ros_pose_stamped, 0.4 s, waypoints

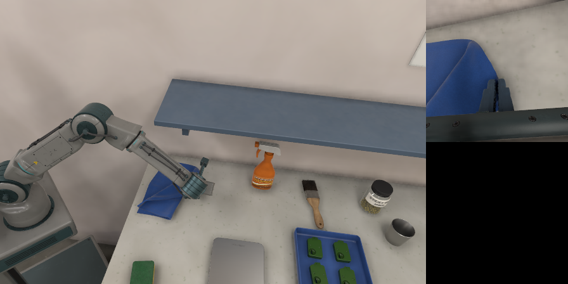R 616 -291 898, 49 43 -76, 63 -78 -4, 4. Camera 138 -886 1811, 49 56 -67, 78 -62 6
pose: {position: {x: 0.6160, y: -0.2906, z: 0.8976}, orientation: {x: -0.887, y: -0.307, z: -0.319, w: 0.131}}
gripper: {position: 0.0040}

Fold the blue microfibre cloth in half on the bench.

pose: {position: {x: 0.6005, y: -0.2305, z: 0.9400}, orientation: {x: -0.857, y: -0.333, z: -0.388, w: 0.057}}
gripper: {position: 0.0052}
